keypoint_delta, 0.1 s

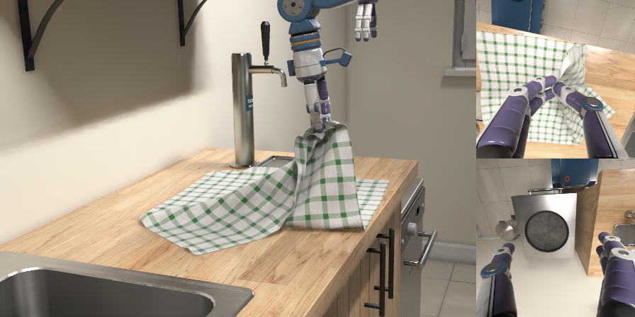R 374 114 1960, 0 100 0, -41 0 -91, 126, tips 0 -75 146, 12 74 147, -12 74 147. L 151 245 1289, 14 99 -7, -29 -2 -96, 0, tips 0 6 146, 12 -6 147, -12 -6 148. Camera 1340, -1 23 97, 100 4 0

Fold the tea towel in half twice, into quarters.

R500500501500500499500500499 L520511541501499497504498496t500474485i500520490m500522489
